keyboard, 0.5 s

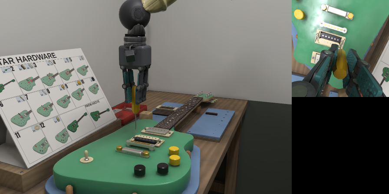R -31 198 807, 0 100 0, -90 0 43, 20. Base. Camera 379, 0 24 97, 100 0 0

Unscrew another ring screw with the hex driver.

> a3 f1 w1 e6 x20
